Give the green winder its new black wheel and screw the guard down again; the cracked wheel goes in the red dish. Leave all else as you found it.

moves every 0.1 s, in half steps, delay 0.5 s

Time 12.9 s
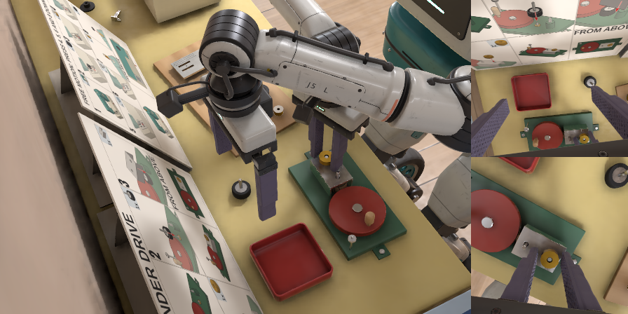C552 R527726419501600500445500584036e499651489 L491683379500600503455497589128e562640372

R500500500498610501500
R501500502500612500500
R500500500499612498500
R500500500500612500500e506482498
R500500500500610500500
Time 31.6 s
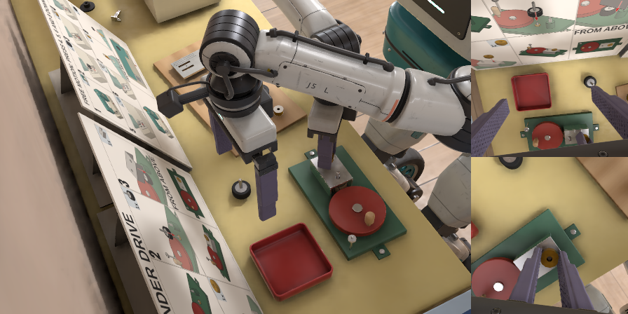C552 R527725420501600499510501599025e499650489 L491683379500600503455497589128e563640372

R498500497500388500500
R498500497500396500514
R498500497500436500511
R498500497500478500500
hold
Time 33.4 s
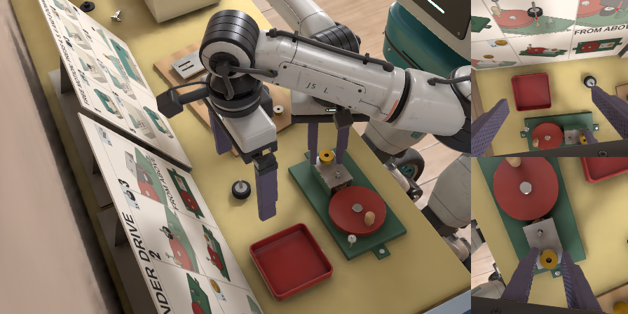C552 R527725419501600501400501503036e499654489 L491683379500600503455497589128e563640372

R500500500500612500500
R501500502500612500500
R503500501500612500500
R501500502500612500500
R500500500500610500500
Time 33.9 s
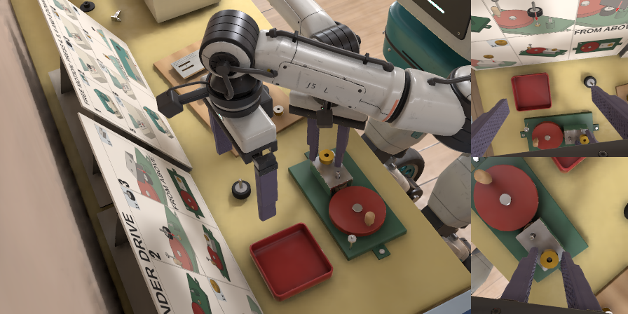C552 R527725419501600500416500554036e499653489 L491683379500600503455497589128e563640372

R500500500500610500500
R501500497500612500500
R500500500498612501500
R500500500498612501500e504480502
R500500500499612498500
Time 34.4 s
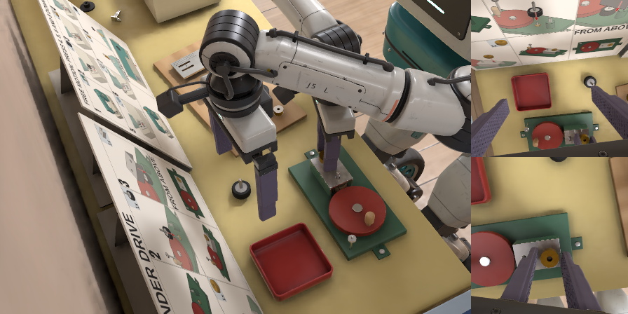C552 R527725420501600500495500600036e499650489 L491683379500600503455497589128e563640372

R500500500499610498500
R500500500500610500500
R500498500500612500500
R500500500500612500500
R500500500500610500500
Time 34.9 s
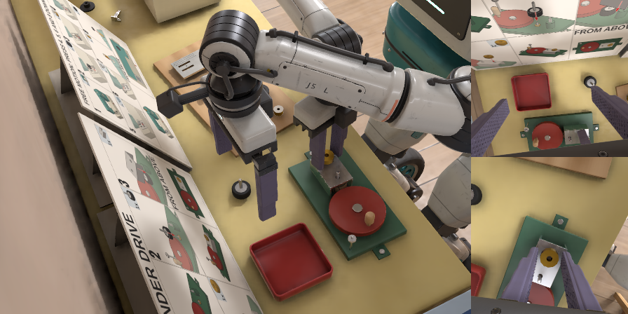C552 R528725420499600499584501554036e500647489 L491683379500600503455497589128e563640372

R501500502500610500500e509474499
R500500500500612500500
R500500500500612500500
R500500500500612500500
R501500502500610500500
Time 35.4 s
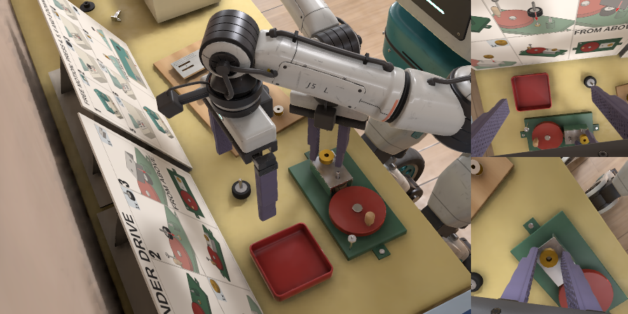C552 R528725420499600500584501446036e502642489 L491683379500600503455497589128e562640372

R500500500500610500500
R500500500500612500500
R500500500500604500500
R500500500500564500500
R500500500502522499500
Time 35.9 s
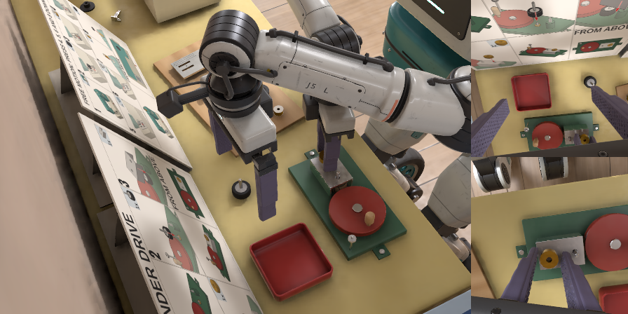C552 R528725419499600500495500400036e504635488 L491683379500600503455497589128e563640372

hold
R500500500500500500464
hold
hold
hold
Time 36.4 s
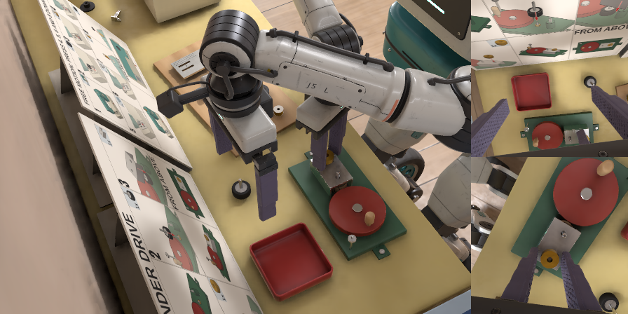C552 R528725419500600501431501428036e507631487 L491683379500600503455497589128e563640372

hold
hold
R501500502500492500500
R501500502500454500500
R501500502500412500500
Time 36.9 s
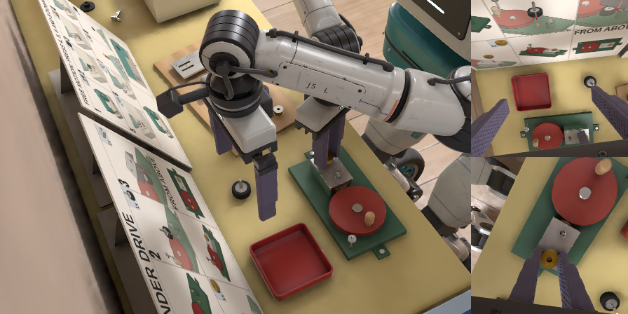C552 R528725419500600501431501428025e507631487 L491683379500600503455497589128e563640372

R501500502500392500500
R501500502500388500500
R500500500500388500500
R500500500500388500500
R500500500500388500500
R500500500500390500500e494514502
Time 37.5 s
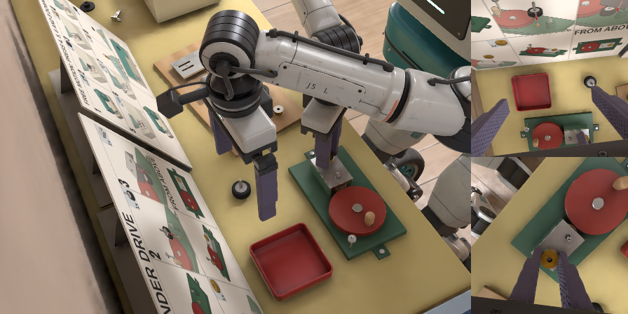C552 R528725419499600501469500405025e505635488 L491683379500600503455497589128e563640372

R502500499500390500500
R502500499500388500500
R502500499500388500500
R502500499500388500500
R502500499500388500500
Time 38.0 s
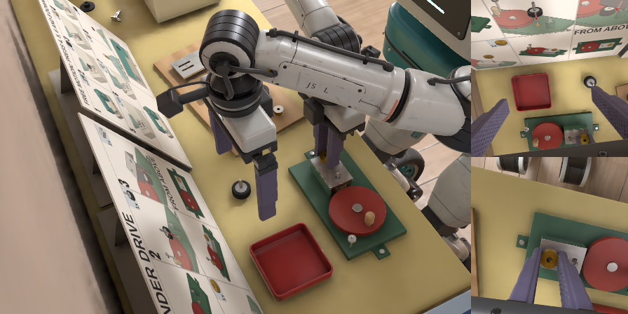C552 R528725420499600500567501426025e502640489 L491683379500600503455497589128e563640372

R502500499500388500500
R502500499500388500500
R502500499500390500500
R502500499500390500500
R503500498500388500500
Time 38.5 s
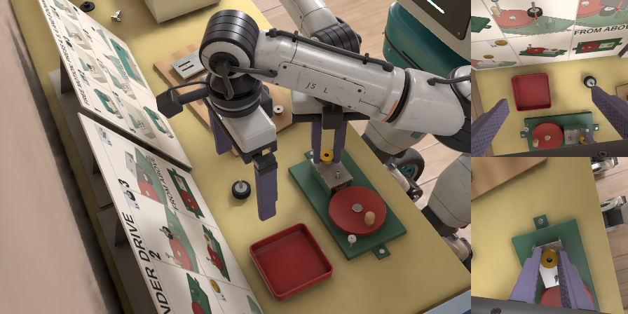C552 R528725420500600499598501521025e500646489 L491683379500600503455497589128e563640372

R503500498500388500500e501506497
R502500499500388500500
R503500501500388500500
R503500501500388500500
R503500501500388500500
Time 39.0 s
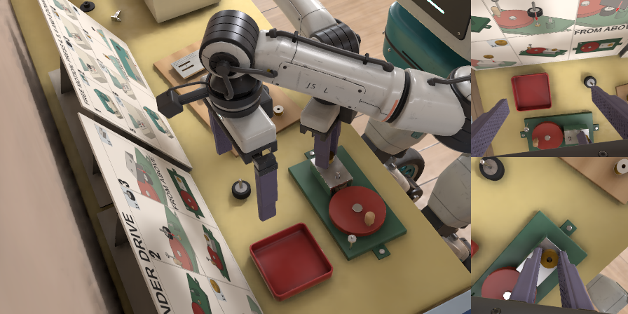C552 R527725420501600499532501595025e499650489 L491683379500600503455497589128e563640372

R502498499500388500500
R502498499500390500500
R500498500500398500500
R501494502500434500500
R501490502
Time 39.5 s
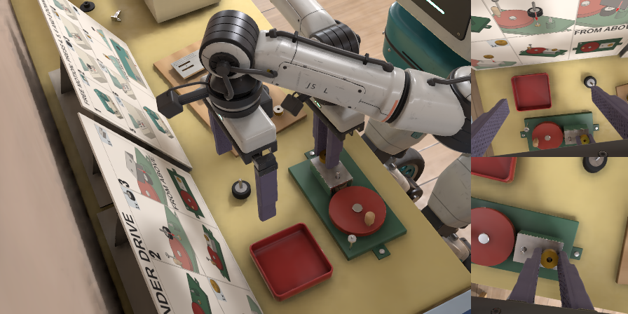C552 R527724419501600500433501574025e499653489 L491683379500600503455497589128e563640372

R500492500
hold
hold
R501488502
R500476504 L501502502500502500460
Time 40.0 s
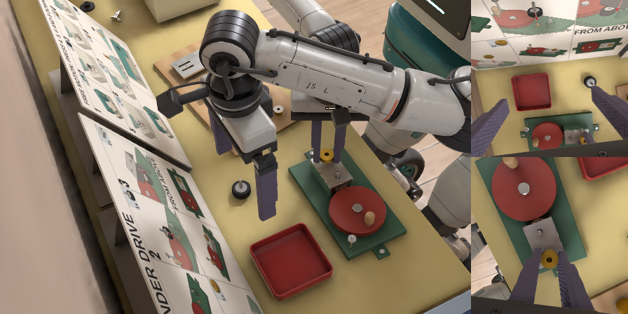C552 R527724419501600500400501503025e499654489 L491683379500600503455497589128e563640372

R492468517 L511506510500512500460
R480466536 L522514519500526500460
R468476561 L535522532500544500500e531500466
R459490581 L546530542500556500460e538498462
R455496590 L553532547502562499480
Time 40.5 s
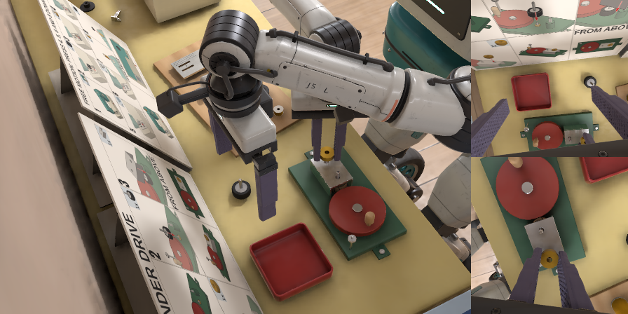C552 R527721419501600500400501503025e499652489 L491683379500600503455497589128e563640372

R456498592e477498595 L554532548502564499500
R456500587e485498592 L554532548502564499500
R459500578 L555532550501564497500
R470500557 L553536549501564497500
R484498534 L550536549502564499500
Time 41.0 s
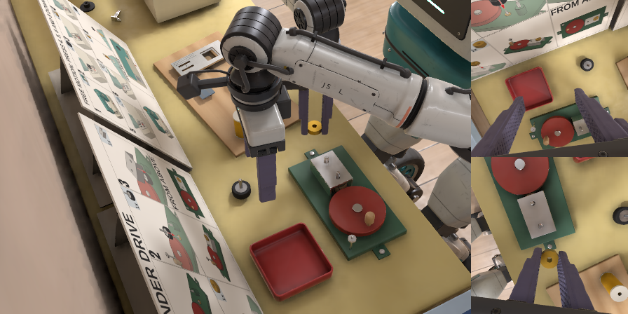C552 R520715434500600500400500503025e492651508 L499689388500600502490498599068e570642364

R494498516 L551538546502564499500
L552544545502562499500
L551558543502560499500e505526492
L547574541499556498500e501528494
L533586529500540500500
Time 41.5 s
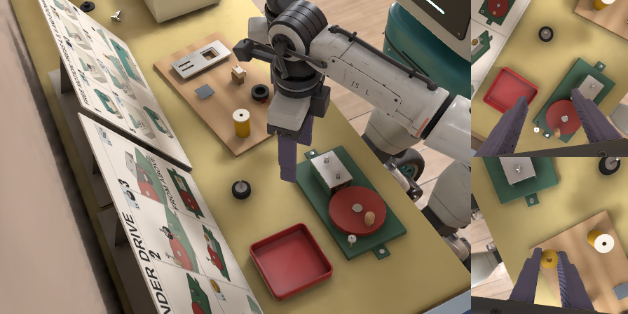C552 R510715453501600500400501503025e489651526 L512697401502600502544497590068e574647359

L518588517502524499500
L506570506
L501548502
L500526500
L501512502500500500460
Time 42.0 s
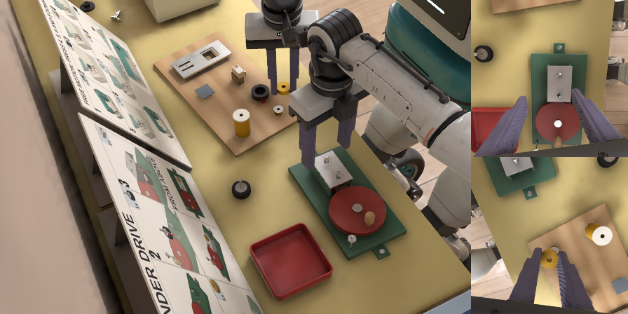C552 R509715455501600501400501503025e489651528 L527714415503600500588498548068e576657356

L500506500500500500460
L500504500500500500460
L500502500500500500460
L500502500500500500490
L500502500500500500490
